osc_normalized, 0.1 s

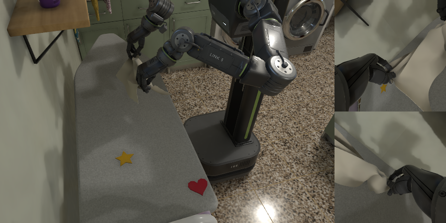R 528 147 1030, 3 1 -100, 100 -8 2, 0, tips 18 51 98, 18 61 105, 4 29 99, -11 43 103, -23 45 92. L 537 347 1032, 12 -1 -99, -99 8 -12, 0, tips 17 -41 103, 18 -52 105, 4 -31 101, -10 -40 103, -23 -41 92. Camera 656 1025 1563, -20 -70 -69, -96 28 -1

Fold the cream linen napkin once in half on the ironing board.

[-0.135, -0.021, -0.004, 0.006, 0.070, 0.000, 1.00, 0.000, 0.000, 0.000, 0.000, 0.000, 0.000, 0.000, 0.000, 0.000, 0.000, 0.000, 0.000, 0.000, 0.000, 0.000, -0.130, -0.018, -0.008, 0.004, 0.050, 0.000, 1.00, 0.000, 0.000, 0.000, 0.000, 0.000, 0.000, 0.000, 0.000, 0.000, 0.000, 0.000, 0.000, 0.000, 0.000, 0.000]
